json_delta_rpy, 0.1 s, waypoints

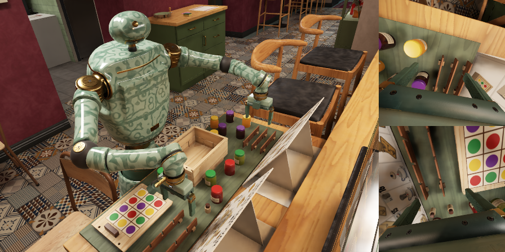R 570 -303 101, 0 0 -100, -100 0 0, 110. L 552 339 102, 0 0 -100, 100 0 0, 110. Base. Camera 1014 -724 813, -55 63 -55, 78 62 -7

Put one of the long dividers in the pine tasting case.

{"right": {"position": {"x": -1.0, "y": -0.2, "z": -0.6}, "rotation": {"roll": 0.2, "pitch": 0.0, "yaw": -0.4}}, "left": {"position": {"x": -0.5, "y": 0.2, "z": -0.6}, "rotation": {"roll": 0.1, "pitch": -0.1, "yaw": 0.0}}, "base": {"forward": 0.2, "left": -0.5, "turn_left": 0.0}}
